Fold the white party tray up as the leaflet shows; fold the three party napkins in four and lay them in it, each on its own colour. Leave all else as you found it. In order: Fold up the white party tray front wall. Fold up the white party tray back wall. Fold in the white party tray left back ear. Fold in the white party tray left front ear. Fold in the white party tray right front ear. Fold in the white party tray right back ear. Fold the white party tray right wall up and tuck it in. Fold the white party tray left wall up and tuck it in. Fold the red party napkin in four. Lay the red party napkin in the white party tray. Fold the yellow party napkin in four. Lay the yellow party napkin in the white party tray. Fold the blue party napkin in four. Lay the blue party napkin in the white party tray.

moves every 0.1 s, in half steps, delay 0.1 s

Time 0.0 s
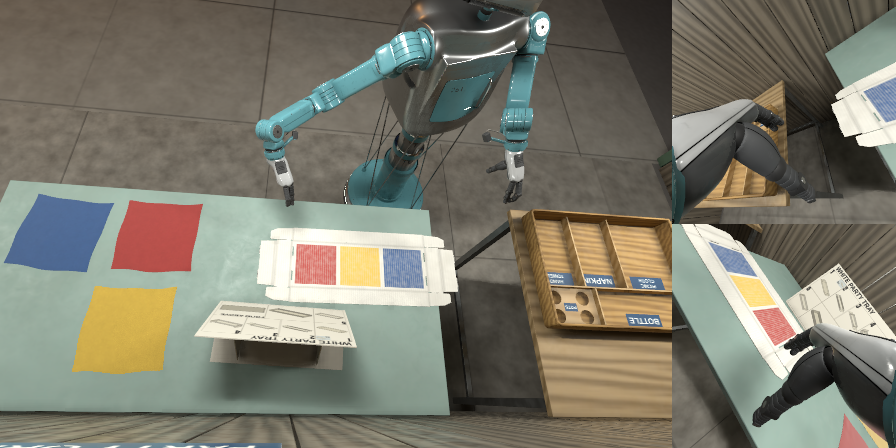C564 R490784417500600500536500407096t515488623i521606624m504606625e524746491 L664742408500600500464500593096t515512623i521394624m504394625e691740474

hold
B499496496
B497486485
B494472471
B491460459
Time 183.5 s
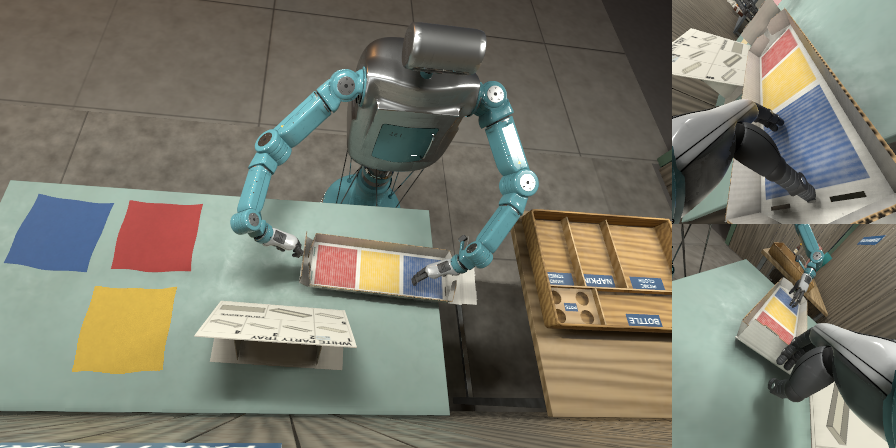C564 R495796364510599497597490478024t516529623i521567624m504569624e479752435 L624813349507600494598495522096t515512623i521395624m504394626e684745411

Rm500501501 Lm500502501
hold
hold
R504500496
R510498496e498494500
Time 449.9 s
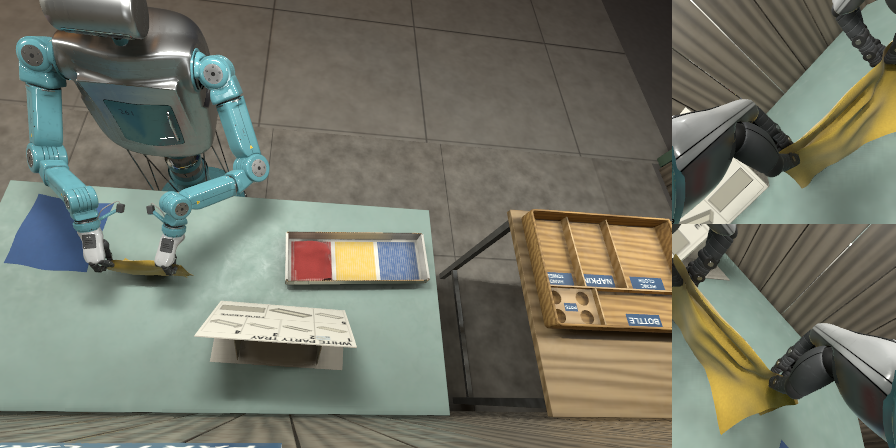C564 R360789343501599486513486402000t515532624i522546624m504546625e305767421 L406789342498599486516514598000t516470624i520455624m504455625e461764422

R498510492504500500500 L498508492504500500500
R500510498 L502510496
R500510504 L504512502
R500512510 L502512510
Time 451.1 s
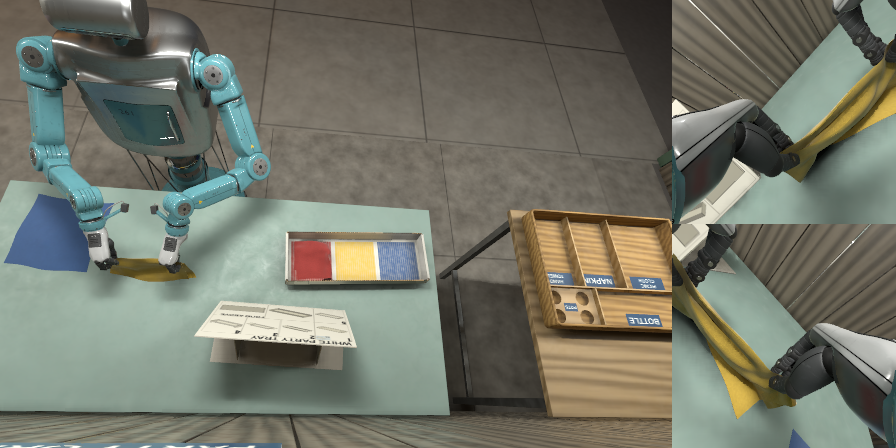C564 R360796347502599487513486402000t516532624i522546624m504546625e304771426 L406795347498599486516514598000t516470624i520455624m504455625e463768427

R500500500
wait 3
R500494500498500500500 L500494500
R500488500 L500486500
R500480500498500500500 L502478500498500500500e508490494
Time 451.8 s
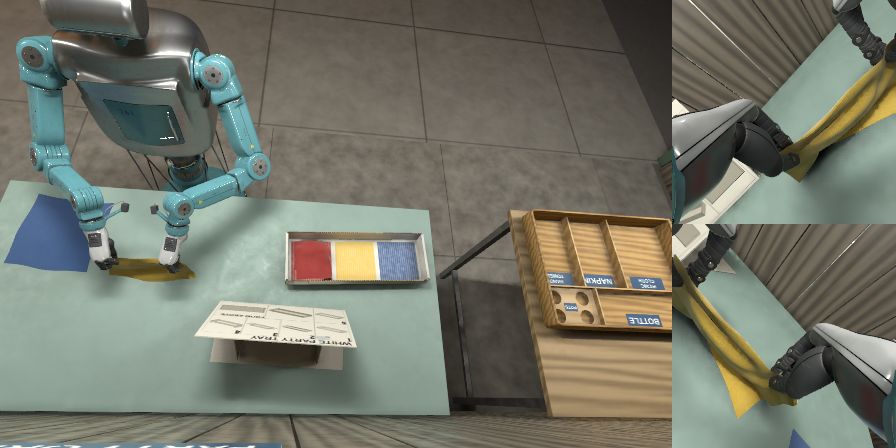C564 R360795347502599486513486402000t515532624i522546624m504546625e304771426 L406795347498599486516514598000t516470624i520455624m504455625e462768427

R500474498498500500500 L502472500
R500470500496500500500 L500470500496500502500
R500470502 L500470502
R498472502498500500500 L502470502498500500500
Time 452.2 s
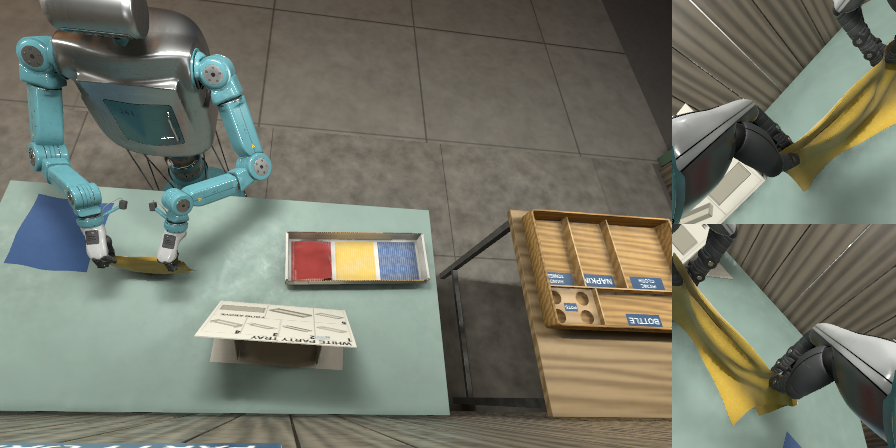C564 R360790347502599484513484402000t515532624i522546624m504546625e304770425 L406790347497599484516516597000t516470624i520455624m504455625e464766425

R498472500496500500500 L502468500496500500500
R498472500 L502470500
R498468500496500500500 L502470500498500500500
R500468500 L500470500496500500500
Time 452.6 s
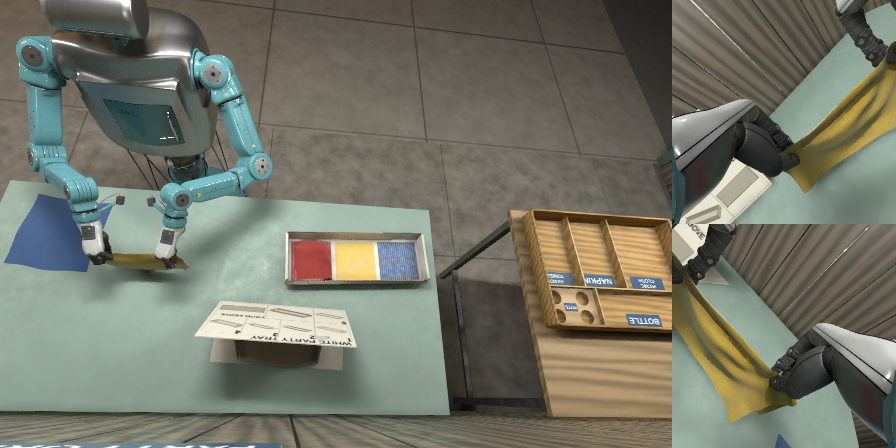C564 R360784348502598482513482403000t516532624i522546624m504546625e303769424 L406783347497598482516518597000t516470624i520455624m504455625e464765424

R500472500498500498500e494488490 L500472500
R500476500498500498500e494490492 L500478500498500500500
R498484500498500500500 L500484500
R500492500 L500492500
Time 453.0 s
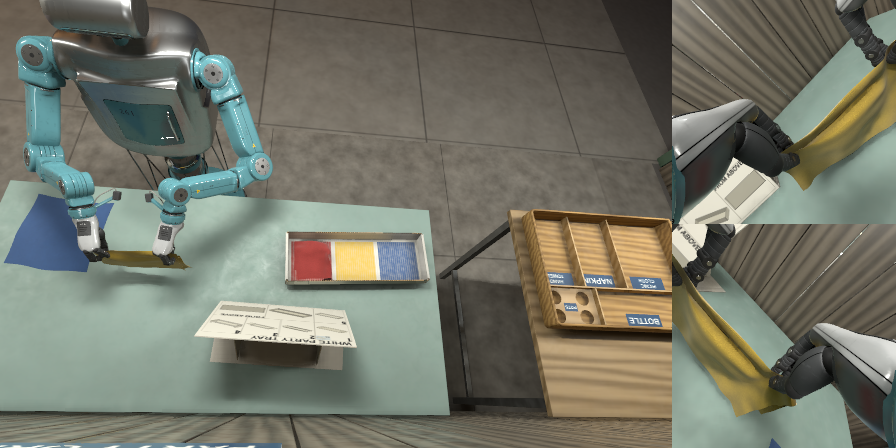C564 R360778347503598480513480403000t515532624i522546624m504546625e303767422 L406778347497598480516520597000t516470624i520455624m504455625e464763423

hold
hold
hold
hold
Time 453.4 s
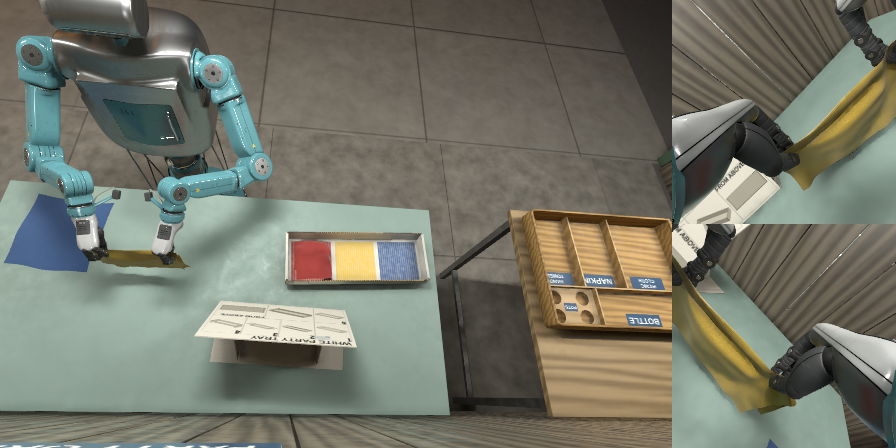C564 R360777347502598480513479403000t516532624i522546624m504546625e303766421 L406777347497598480516520597000t516470624i520455624m504455625e464763422

hold
hold
hold
hold
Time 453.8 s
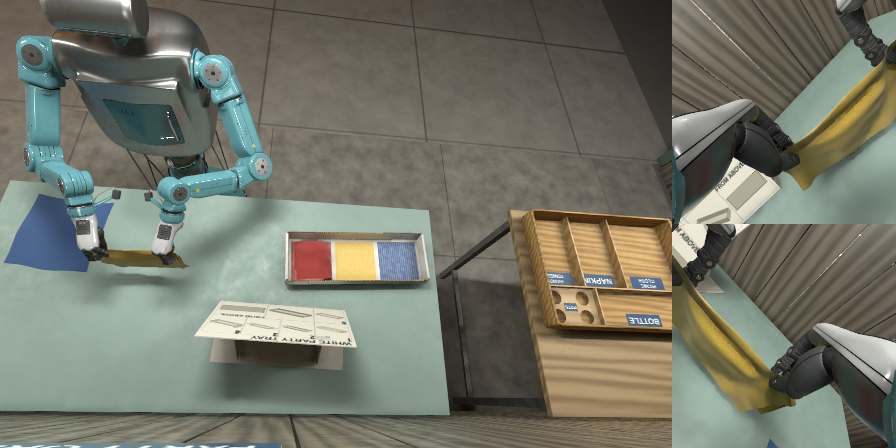C564 R360777347502598479513479403000t515532624i522546624m504546625e303766421 L406777347497598480516520597000t516470624i520455624m504455625e464763422

hold
hold
R498504502 L500504502
R498510502 L500510504
R500516504 L500516506
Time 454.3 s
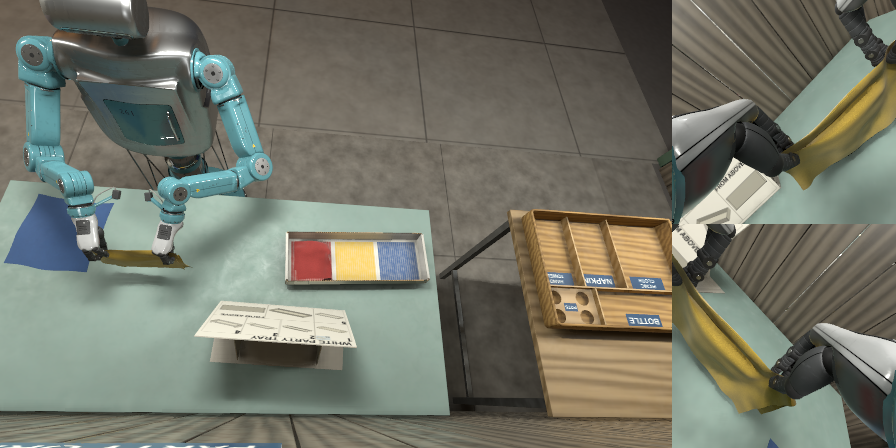C564 R360778348503598480513479403000t516532624i522546624m504546625e303767422 L406777347497598480516520597000t516470624i520455624m504455625e464763423

R500520508 L502518506
R500520510 L500520508
R500516510 L498518512
R500514512 L498514514
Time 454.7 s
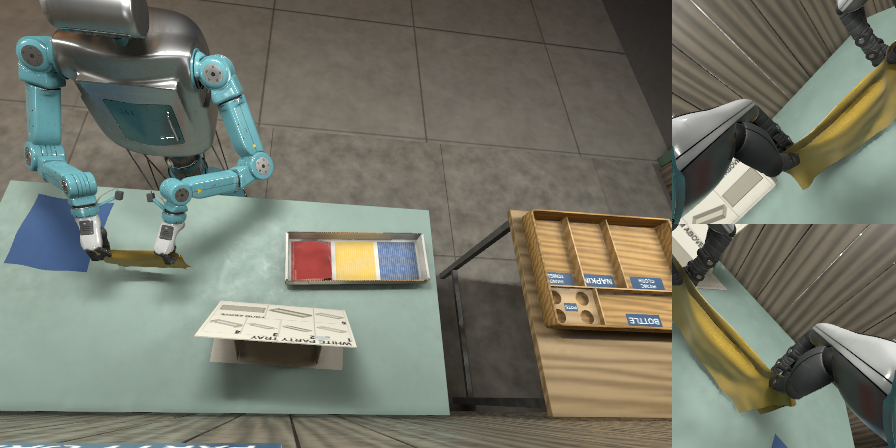C564 R360782349502598480513479403000t515532624i522546624m504546625e302768424 L406781349497598480516520597000t516470624i520455624m504455625e465764425

R500514516 L500512516
R500514520 L500512518
R500510520 L500512520
R500510520 L500510522
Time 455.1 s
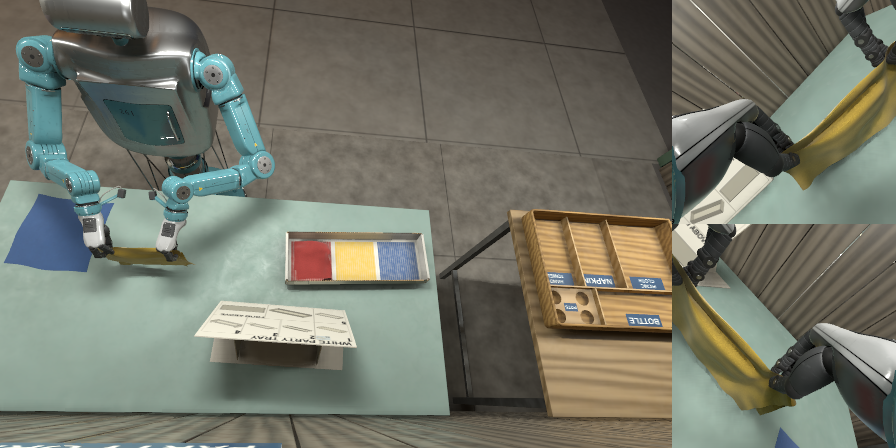C564 R360784353503598479513479403000t515532624i522546624m504546625e301770426 L406784352497598480516520597000t516470624i520455624m504455625e466766427

R500508520 L500510520498500500500
R498508520 L500508520
R498508520 L500508520
R500508520498500500500 L500508520
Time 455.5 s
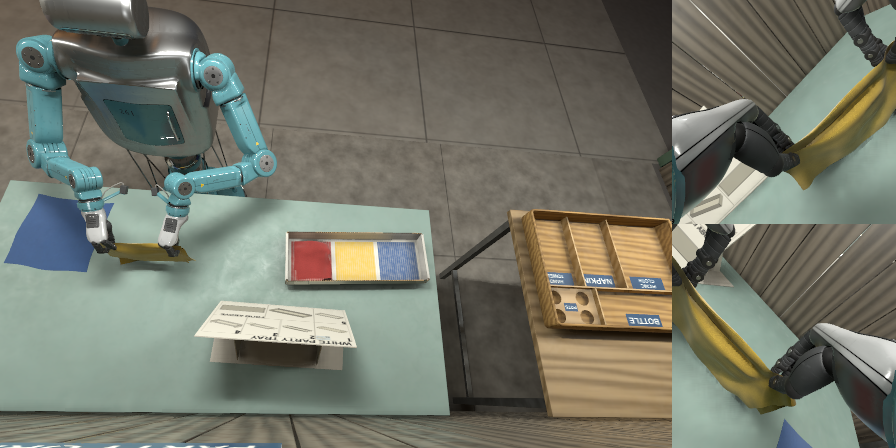C564 R360786357503598479513479403000t516532624i522546624m504546625e300772429 L406785356497598479516521597000t516470624i520455624m504455625e467768431

R500508520 L500510520498500500500
R500510520 L500508520e512502512
R500508520498500500500 L502506518
R500508520 L502508518
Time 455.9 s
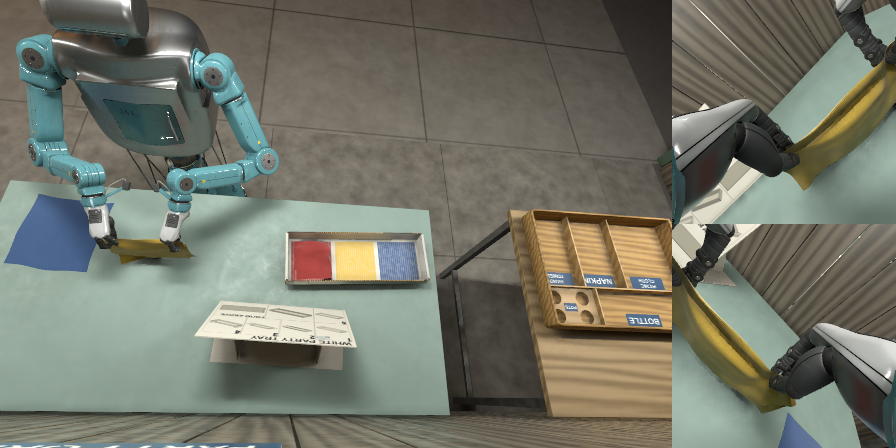C564 R360788361503598478513478403000t516532624i522546624m504546625e299774432 L406787360497598478515522596000t516470624i520455624m504455625e469769434

R500508520 L500510520498500500500
R500508520498500500500 L500508520
R500510520 L502508520
R500508516 L502506516
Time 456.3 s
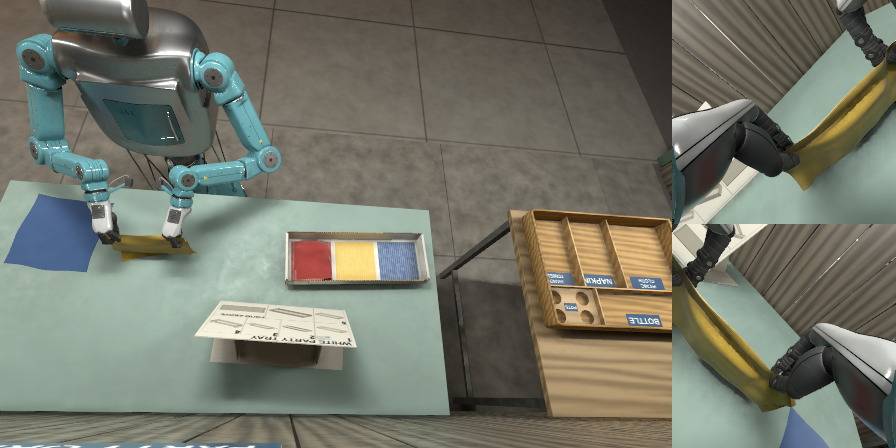C564 R360790365503597477513477404000t516532624i522546624m504546625e298776436 L406789364496597477515523596000t516470624i520455624m504455625e471770437

R500504512 L500506512498500500500
L500504506
R500502502
hold
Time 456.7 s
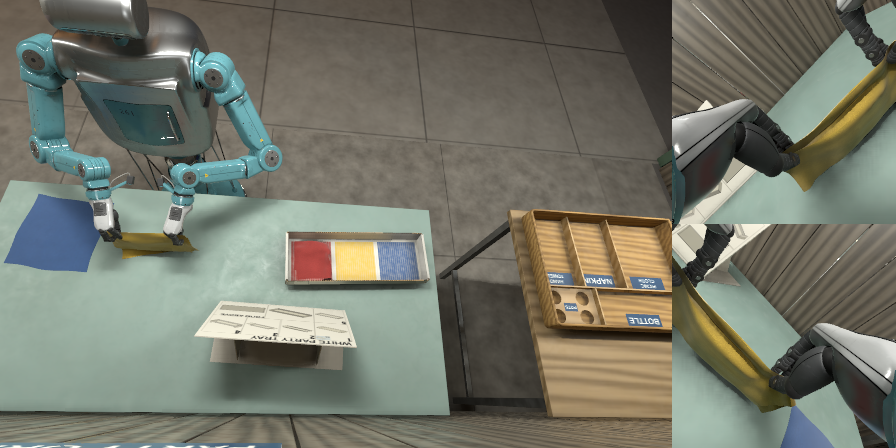C564 R360790367503597477513476404000t516532624i522546624m504546625e297777438 L407790367496597476515524596000t516470624i520455624m504455625e472771439

hold
hold
hold
hold
hold
R500500500498500500500
hold
R500500500
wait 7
R502500492 L502498492
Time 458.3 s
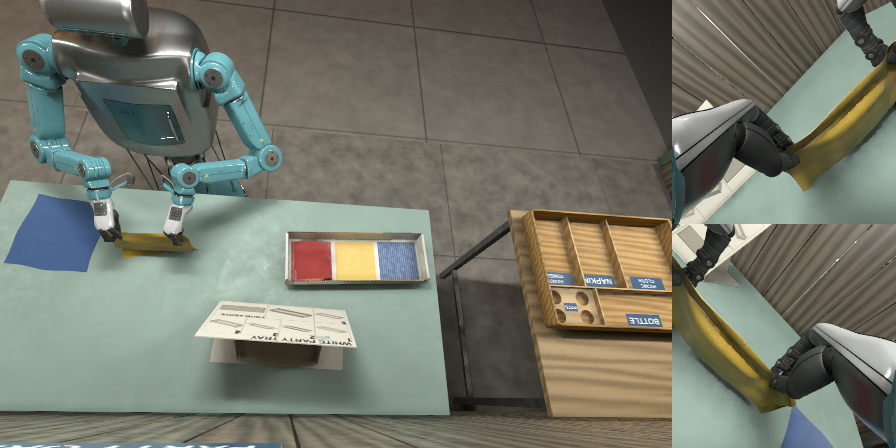C564 R360790367503597476513476404000t515532624i522546624m504546625e297777438 L407790367496597476515524596000t516470624i520455624m504455625e472771439

R502500482 L504498482
R504500474 L506500472
R506500470e506490478 L506502468
R506500470 L506502470
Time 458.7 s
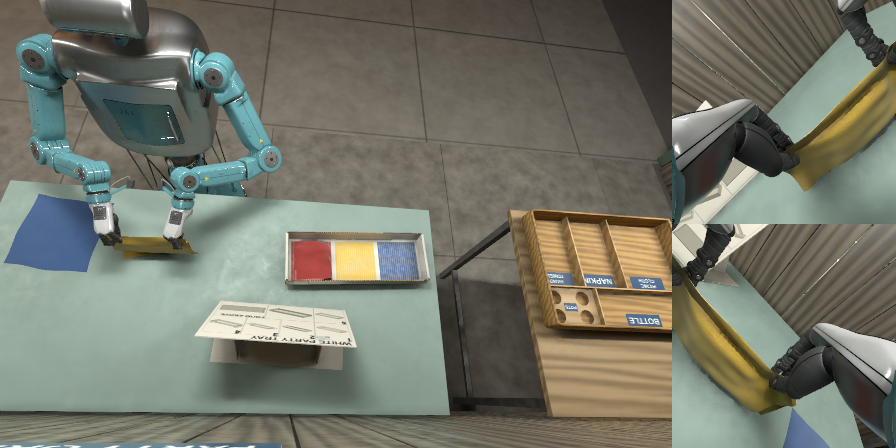C564 R361791363503597476513476404000t516532624i522546624m504546625e298776436 L407790362497597476515524596000t516470624i520455624m504455625e471770437

R506502472 L506500474
R506502478 L506500478
R506502482 L506502484
R504502488 L506504490
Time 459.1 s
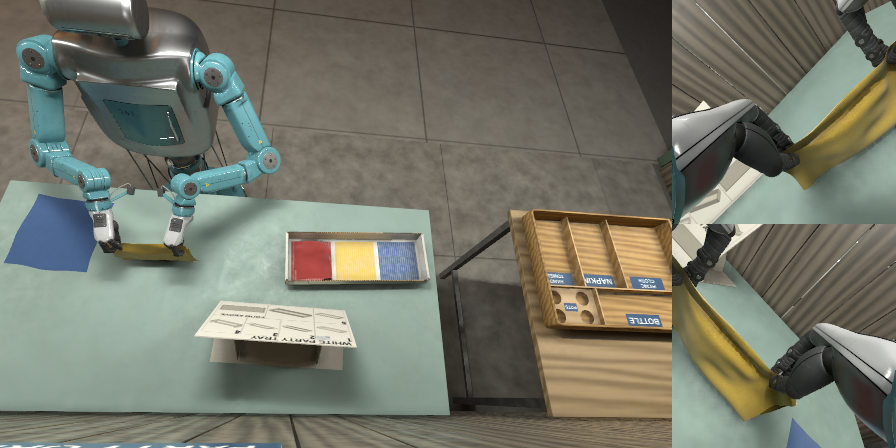C564 R362791358503597476513476404000t515532624i522546624m504546625e300775432 L409790357497597476515524596000t516470624i520455624m504455625e470769435

R504502492 L506504494
R504508500 L506510498498500502500
R504516506496500498500 L506516504
R502520512 L504520510496500500500
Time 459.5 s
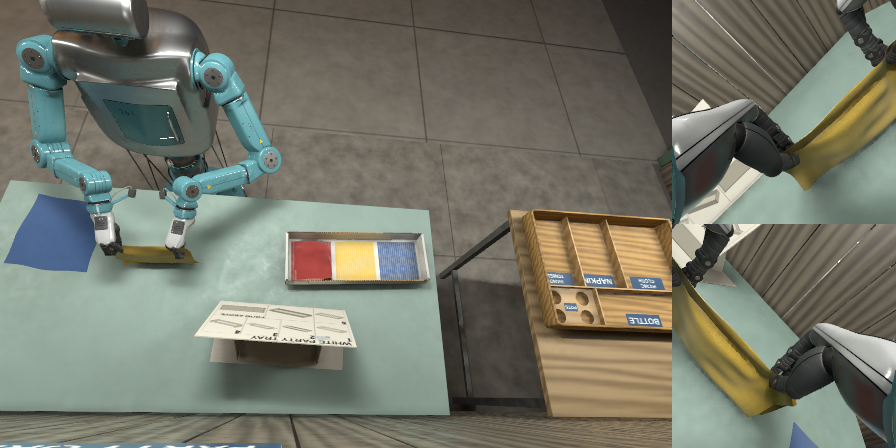C564 R363792357503597476513476404000t515532624i522546624m504546625e301774432 L410792356496597476515525596000t516470624i520455624m504455625e471769435

R500518514494500500500 L500516514494500500500
R498514518494500500500 L498514518494500500500
R498512522494500500500 L496514520494500500500
R498512522494500498500 L496514522494500500500
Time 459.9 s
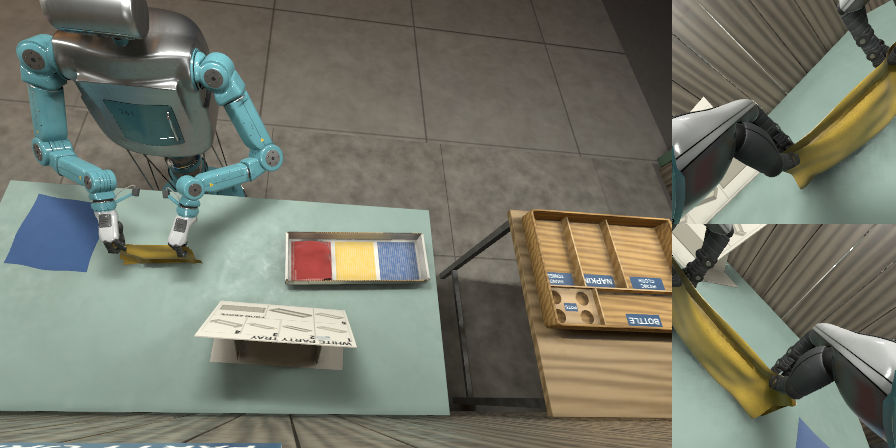C564 R363796360503596472513472405000t516532624i522546624m504546625e300777436 L410795359496596472515528595000t516470624i520455624m504455625e472771439

R498514522494500498500 L498514522494500502500
R498514520494500500500 L498516522494500502500
R498514520494500500500 L500516520494500500500
R496516518496500500500 L498514520494500500500
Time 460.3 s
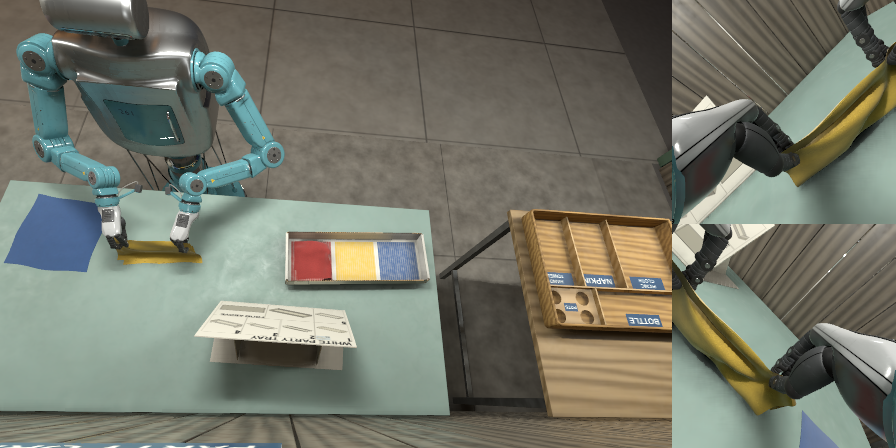C564 R363798364504594467513467406000t515532624i522546624m504546625e298779441 L409798363495595468515533593000t516470624i520455624m504455625e473773445

R496516518496500500500 L496514520496500502500
R498514518494500498500 L496516518496500502500e506502520
R498514518494500498500 L498518516494500500500
R498516518494500500500 L498518518494500500500
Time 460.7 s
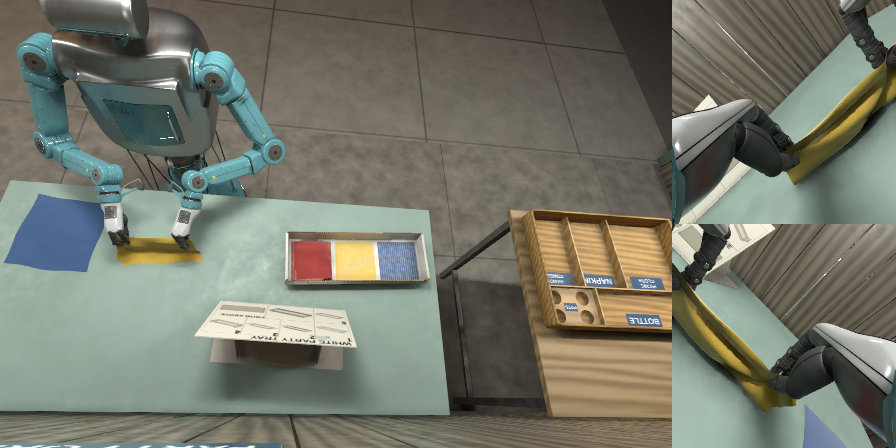C564 R362801368505593464512464408000t515532624i522546624m504546625e296781446 L409801367494593464515536592000t516470624i520455624m504454625e474775449

R498518518494500500500 L498518520494500500500
R498518518 L500516518
R498516518496500500500 L500514518496500502500
R498516518494500500500 L500512516494500502500
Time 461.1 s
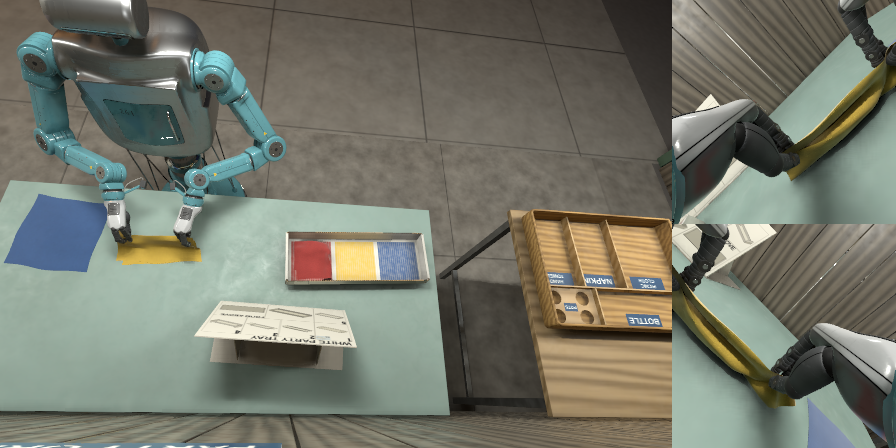C564 R362805371505592461512460409000t515532624i522546624m504546625e295782451 L408805371494592461515539591000t516470624i520455624m504454625e474776454

R498518518494500498500e488502518 L500514518494500500500
R498518518494500498500 L500516518494500500500
R498516518 L498516518
R498516520496500500500 L500516518496500500500
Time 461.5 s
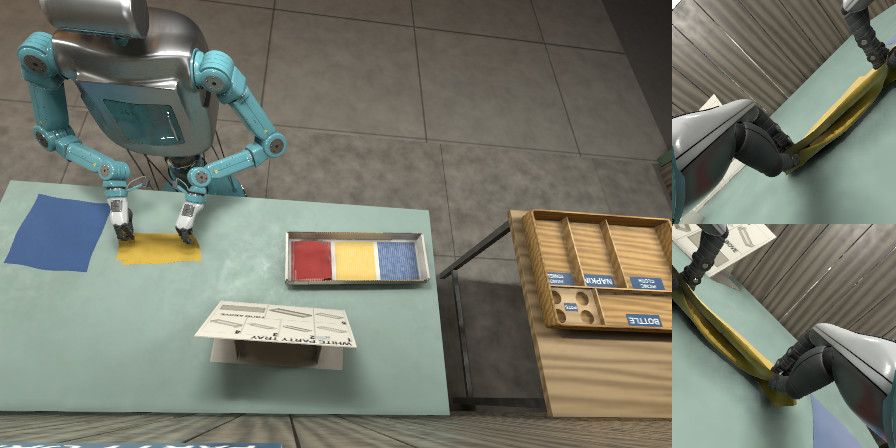C564 R362808375506590457512456411000t515532624i522546624m504546625e293782455 L408808375493590457514543589000t516470624i520455624m504454625e475777460

R500514518494500500500 L500514518494500500500
R500512514 L500512516494500502500
R500508510498500500500 L500510512
R500506506
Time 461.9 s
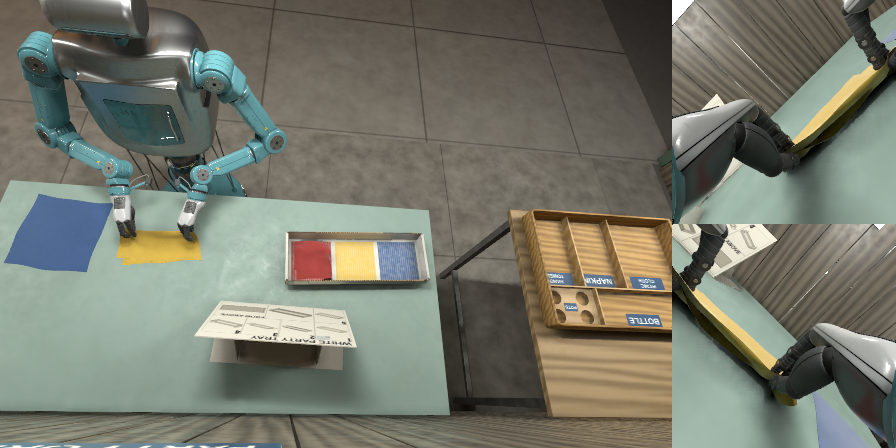C564 R362811378506589454512454412000t515532624i522546624m504546625e292783459 L408810378492588454514547587000t516470624i520455624m504454625e474778465

hold
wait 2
Rt500506499i499499500m500501500 Lt500495499i500501500m500499500
Rt500497500i500512503m500513502 Lt500502500i501488503m500487502
Rt500488500i500525502m500528502 Lt499510501i501472504m500473503
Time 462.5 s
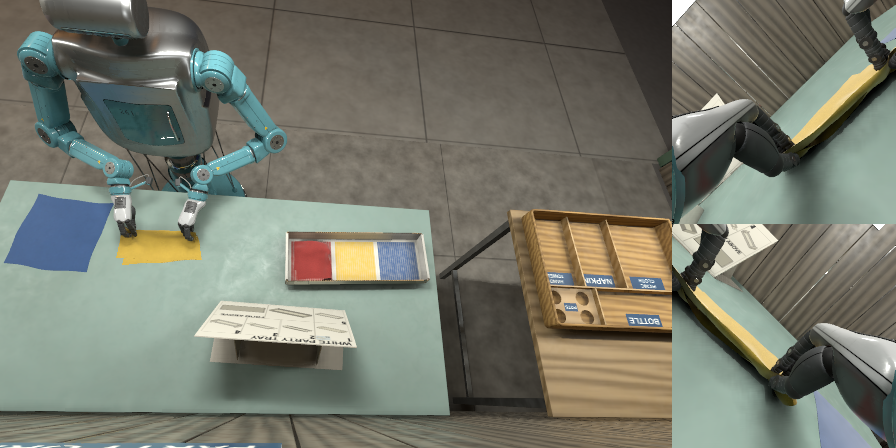C564 R362811379506589454512454412000t515532624i522546624m504547625e292783460 L408811378492588454514547587001t516470624i520454624m504453625e474778466

Rt500485500i500528502m501527500 Lt499514501i500472502m500471502
Ri499521500 Li500478499m500482499
Ri499512498m500508498 Lt500506500m500492498
Rm500503500 Li500495499
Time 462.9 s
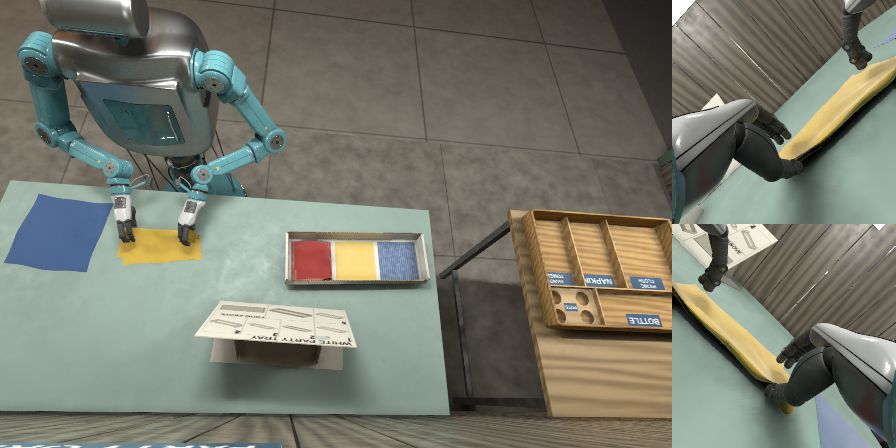C564 R362811379506589454512454412041t515518624i521574627m504575625e292783460 L408811378492588454514547587042t515482625i521426626m504425626e474778466

Ri500502499
hold
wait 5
R500492504 L500494504
R500482508502500500500 L500482510502500500500
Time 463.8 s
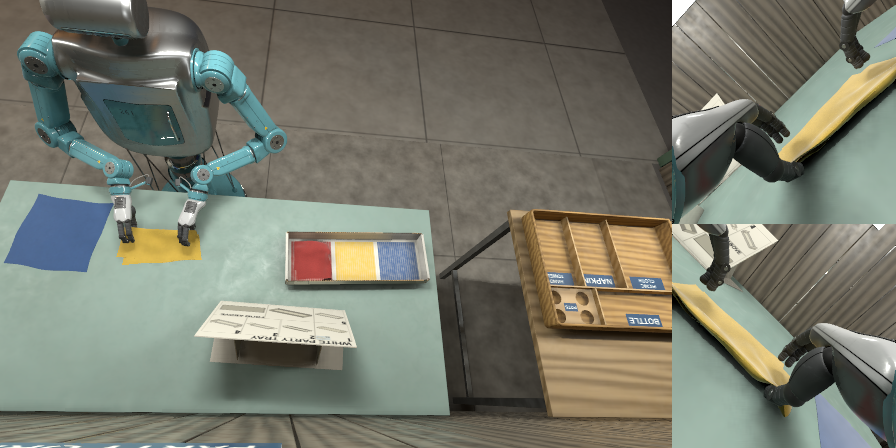C564 R362811379506589454512454412045t515517624i521577625m504577626e292783460 L408811378492588454514547587045t515483624i521423626m504423626e475778466

R498470512504498500500 L502468512506502498500
R496458512508494502500 L502460512508506498500
R492456508510488504500 L506458508510512496500
R486460502512482504500 L514460502512518496500
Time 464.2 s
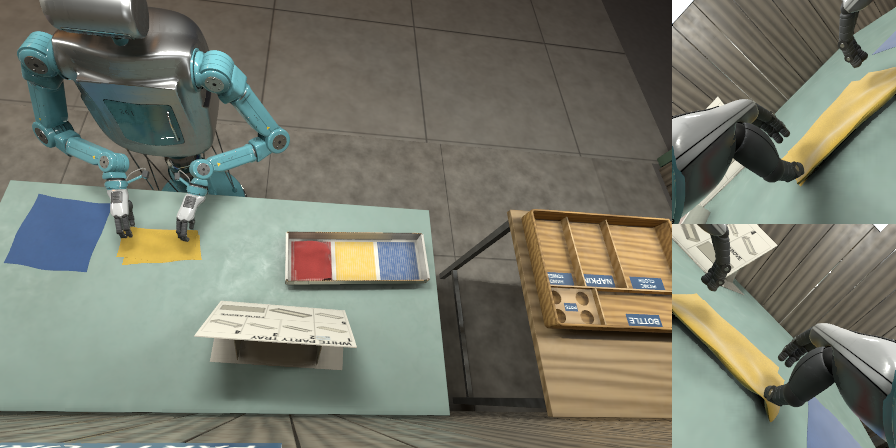C564 R361804382507590458515457411045t515517624i521577625m504577626e291783459 L409804381492590458517543589045t515484624i521423626m504423626e477776464

R476464498512476504500 L524462498512524496500e562442457
R466466498514474506500 L534466496512526496500
R456470498514474506500 L546470496514526494500
R446472497514474506500 L556470493514526494500
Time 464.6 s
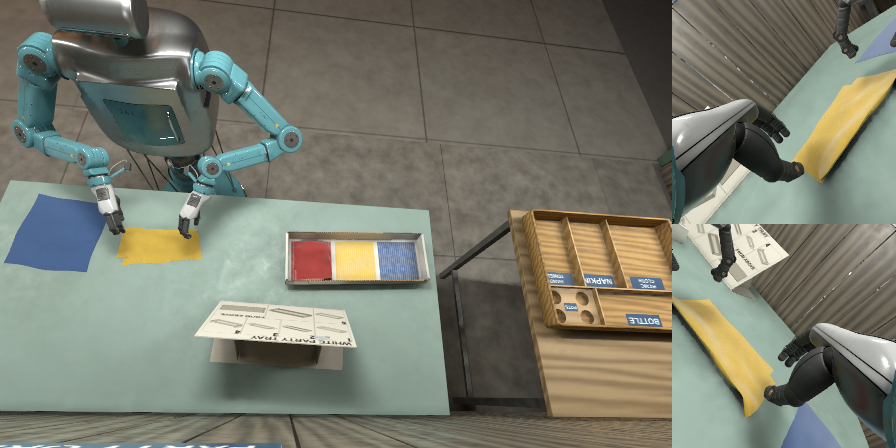C564 R356797382509594468532466411045t515517624i521577625m504577626e281777453 L414797381489594467533534588045t515484624i521423626m504423626e489765457

R436474495514474504500e412422479 L566474491514526496500
R426478493514474504500 L574478489514526496500
R428484493512476504500 L572482489512524496500
R440490493510482502500 L560488491510518498500
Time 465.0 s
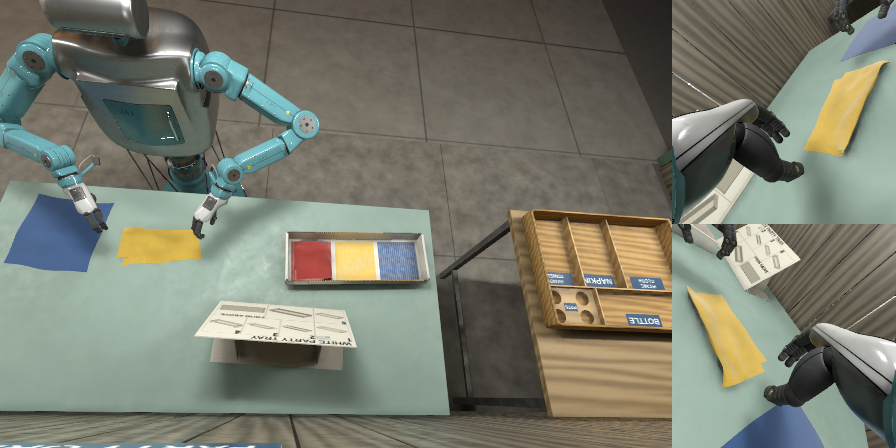C564 R342792381511597478549476416045t515517624i521577625m504577626e263761449 L428791379489597479551524582045t515484624i521423626m504423626e502745454

R460494494506490502500 L538494494506510500500
L518500498504504500500
R496500500502498500500
hold
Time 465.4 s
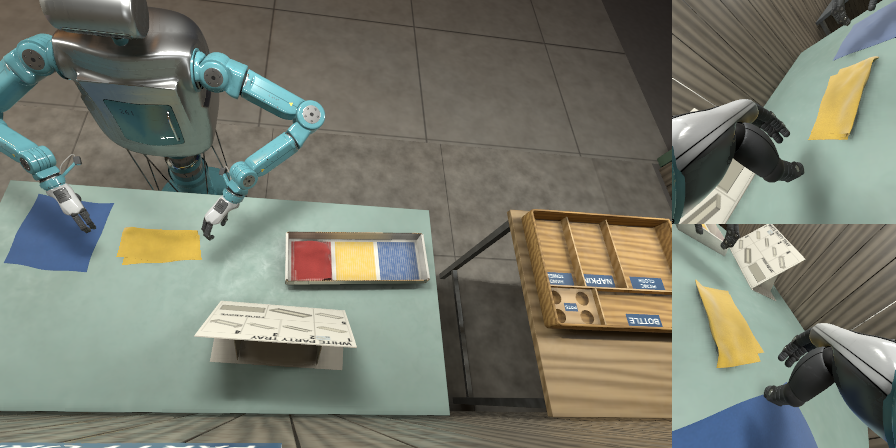C564 R335791380511598482555479419045t515517624i521577625m504577626e256752449 L435790379488598483557521580045t515484624i521423626m504423626e507735455

hold
hold
hold
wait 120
R512504488502498502500t500505500i500495500m500494500
